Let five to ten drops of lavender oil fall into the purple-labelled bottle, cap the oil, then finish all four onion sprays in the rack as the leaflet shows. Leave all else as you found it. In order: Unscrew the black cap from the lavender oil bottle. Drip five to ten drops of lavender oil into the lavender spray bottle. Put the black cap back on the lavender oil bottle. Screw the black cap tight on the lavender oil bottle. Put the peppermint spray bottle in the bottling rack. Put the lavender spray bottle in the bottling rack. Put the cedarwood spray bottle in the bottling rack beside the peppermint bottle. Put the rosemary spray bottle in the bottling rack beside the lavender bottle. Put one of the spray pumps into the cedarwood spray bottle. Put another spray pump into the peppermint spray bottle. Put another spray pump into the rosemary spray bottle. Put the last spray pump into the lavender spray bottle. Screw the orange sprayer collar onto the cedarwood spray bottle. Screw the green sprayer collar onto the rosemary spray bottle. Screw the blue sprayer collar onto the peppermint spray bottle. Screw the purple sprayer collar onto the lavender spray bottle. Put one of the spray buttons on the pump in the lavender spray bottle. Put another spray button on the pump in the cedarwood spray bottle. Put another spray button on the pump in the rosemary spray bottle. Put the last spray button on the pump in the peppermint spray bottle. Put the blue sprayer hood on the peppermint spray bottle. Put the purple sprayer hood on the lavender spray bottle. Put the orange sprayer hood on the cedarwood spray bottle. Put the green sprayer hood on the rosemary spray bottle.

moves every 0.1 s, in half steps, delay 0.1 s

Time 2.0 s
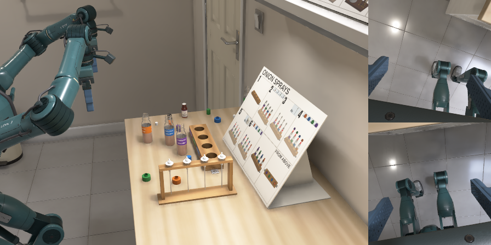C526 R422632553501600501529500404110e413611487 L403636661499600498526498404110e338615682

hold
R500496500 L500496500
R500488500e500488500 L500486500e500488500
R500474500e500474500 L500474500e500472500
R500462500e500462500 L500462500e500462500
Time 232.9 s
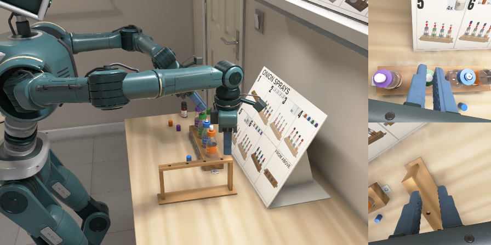C526 R525647494502600500493500400024e456586465 L511648574556583495493499400011e446604644

L500510500
L500510500
L500512500
L500514500
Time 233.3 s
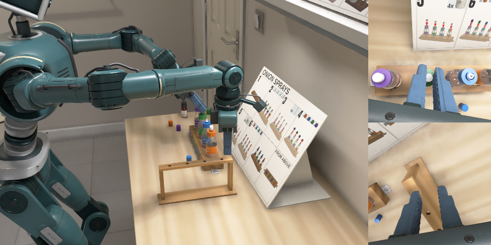C526 R525647494502600500493500400024e456586465 L511649574556582495493498400011e446605644

L500500500500500500500
L500500500500500503500
hold
hold
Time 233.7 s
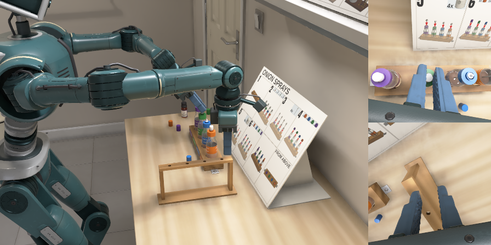C526 R525647494502600500493500400024e456586465 L511649574556582495494498400011e446604644

hold
hold
hold
hold
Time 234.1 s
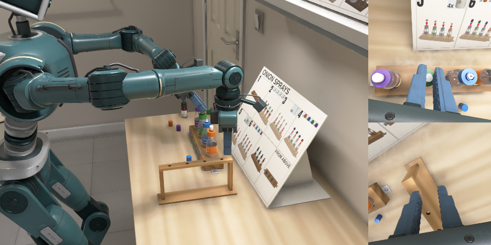C526 R525647494502600500493500400024e456586465 L511649574556583495493498400011e446604643

L500502500500500500515
L500500500500500500513
hold
hold
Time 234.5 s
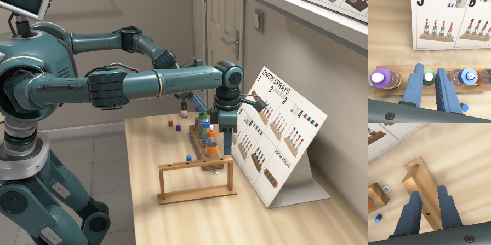C526 R525647494502600500493500400024e456586465 L511650574556583495493498400022e446605643

L498496499500500503500
L498486499501500506500
L497476500502500517500
L492472501504498539500
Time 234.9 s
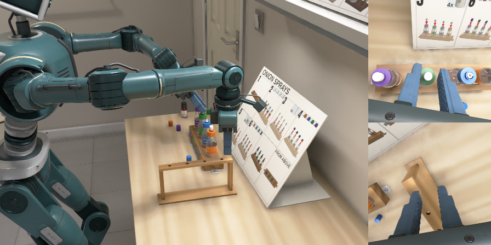C526 R525647494502600500493500400024e456586465 L511648574554584495493498400024e446604643

L487470500504498559500
L483468499503500567500
L484470500501502560500
L487474500501500544500
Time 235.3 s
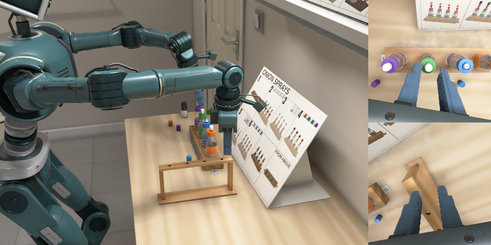C526 R525647494502600500493500400024e456586465 L510642574521598498495499400024e449598632

L492482501502500527500
L497492500503500512500
L500498500
hold
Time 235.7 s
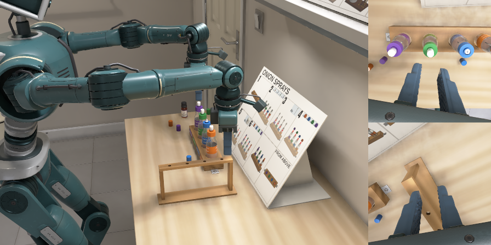C526 R525647494502600500493500400024e456586465 L508638574498600498494498400024e450595622

hold
hold
hold
B500500494
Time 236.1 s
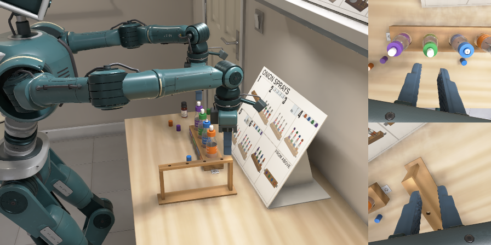C526 R525647494502600500493500400024e456586465 L508638574498600498495498400024e450595621

B500500482
B500500466
B500500451
B500500439
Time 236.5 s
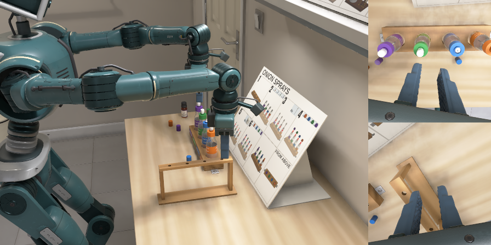C526 R522647487502600500489500401024e451586461 L509638567498600498490498401024e452595618

B500499431
B500499427
B500500425
B500500428
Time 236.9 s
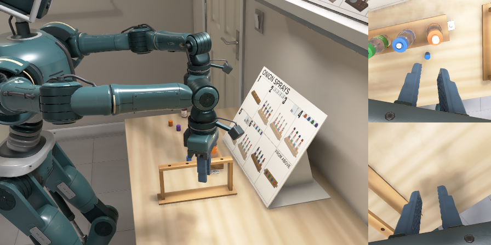C526 R505647458502600500470500405024e430586447 L507638540498600499471498404024e462595600

B500500435
B500500445
B500500457
B500500471
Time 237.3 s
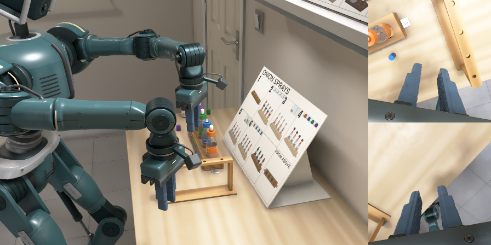C526 R483647434502600500452501412024e407586438 L501638514498600500453499412024e468595582

B500500487
hold
hold
hold
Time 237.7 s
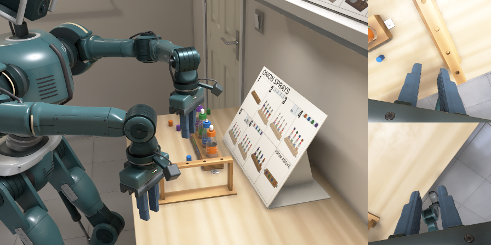C526 R476647429502600500447501415024e401586436 L498638507498600500449499414024e469595577

hold
hold
hold
L511500519500486500504
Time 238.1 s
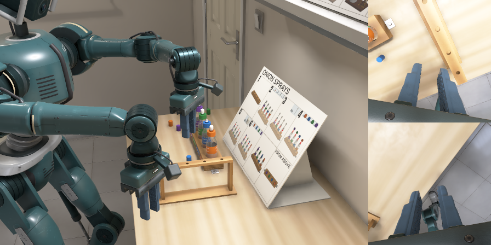C526 R476647429501600500448500415024e401586436 L498638508498600499449498414024e469595577

L523502539500468500500
L540506565500442500500
L548508581500420500500
L548508587500408500500
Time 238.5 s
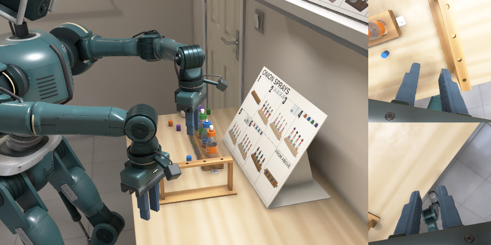C526 R476647429502600500448500415024e401586436 L503639515498600499469498405028e472596584

L546506583500404500500
L543504578500404500500
L541504574500404500500
L539504570500404500500
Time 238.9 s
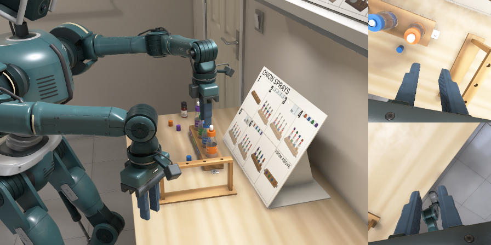C526 R476647429502600500448500415024e401586436 L513640533499600498536498407028e476597598

L539506570500404500500
L538506568500404500500
L538506568500404500500
L538506571500404500500
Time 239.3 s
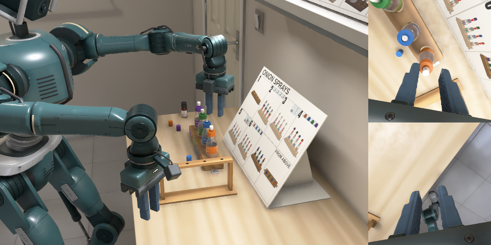C526 R476647429502600500448500415024e401586436 L521641548501600498587498451028e477598609

L539508572497404498500
L542506572493404492500
L544502573489406488500
L548502577481406485500
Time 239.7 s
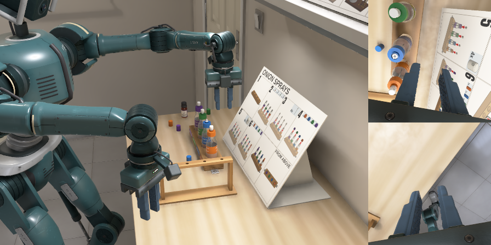C526 R476647429501600500448500415024e401586436 L529642564505600497598496518028e477599619

L553504584475410483500
L558506590469422481500
L563504594466440478500
L565504595468466472500
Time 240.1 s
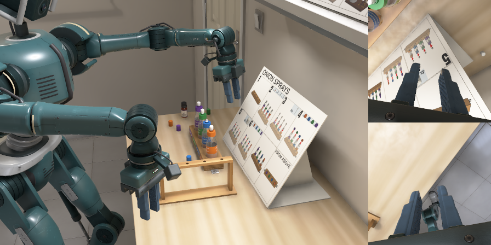C526 R476647429501600500448500415024e401586436 L539643582521597488567494574028e473602636

L565506595472488468500
L565518588474500462500
L564534577472500458500
L554564554472500458500
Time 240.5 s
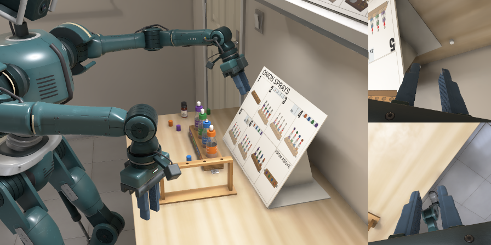C526 R476647429502600500448500415024e401586436 L552645602544585473555498584028e465608653

L543590527474500462500
L529606502479500468500
L520604491484500475500
L514584486490500484500
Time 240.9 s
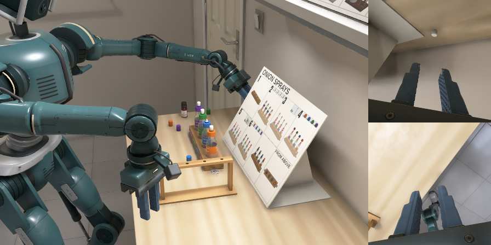C526 R476647429502600500448500415024e401586436 L561662609565564460554499584028e458619659

L510558487
L506530492
hold
L500502500
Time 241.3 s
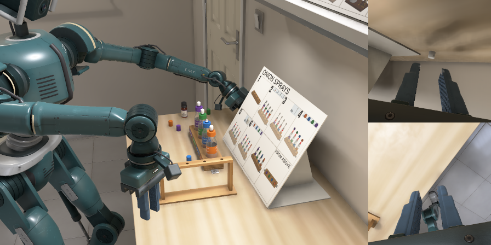C526 R476647429501600500448500415024e401586436 L564675607569558457554499584028e458627655

hold
hold
hold
hold
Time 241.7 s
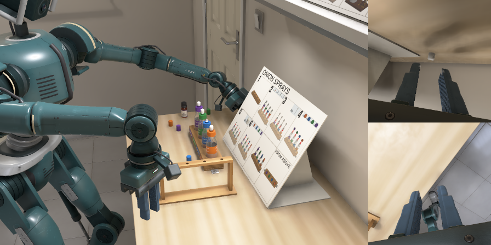C526 R476647429501600500448500415024e401586436 L564676607569558457554499584028e458627655

hold
L511506493
L521512486500502500500
L531520481
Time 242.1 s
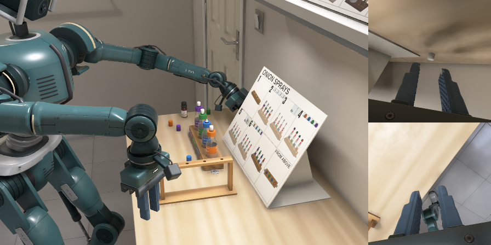C526 R476647429502600499448500415024e401586436 L564676607569558457554499584028e459627654

L533522481
L527522483
L521518486
L512514492
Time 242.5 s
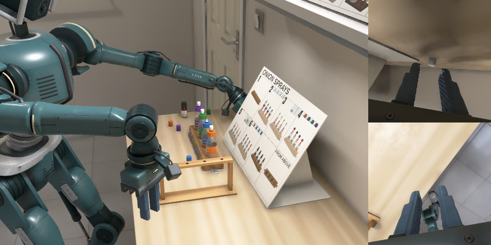C526 R476647429501600499448500415024e401586436 L571680603569558456555499584028e464631644

L507506495
L504502498
hold
hold
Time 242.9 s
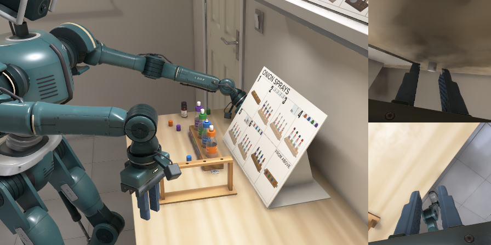C526 R476647429501600499448500415024e401586436 L572682602569558456554499584028e465632640

L499500502500500500472
hold
L500500500
hold
